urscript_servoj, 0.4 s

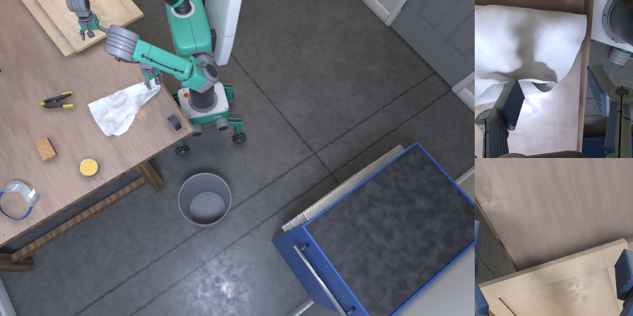R joints 101 28 93 103 -79 -96 -4, 462 -116 974, 0 0 -100, 98 -17 0, 114. L joints 137 -1 44 140 -79 -28 53, 251 96 830, 0 0 -100, -87 -49 0, 63. Torso joints 237. Base. Camera 124 1041 2225, -13 -30 -95, -97 25 5
servoj([1.7588, 0.4877, 1.6271, 1.8040, -1.3758, -1.6754, -0.0656]) # right
rq_move(5) # right
servoj([2.3961, -0.0162, 0.7750, 2.4412, -1.3807, -0.4967, 0.9266]) # left
rq_move(116) # left
set_torso([0.237])
set_base([0.000, 0.000, 0.0000])

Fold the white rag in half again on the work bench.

servoj([2.3360, -0.1005, 0.7070, 2.4220, -1.5699, -0.4302, 1.0986]) # left
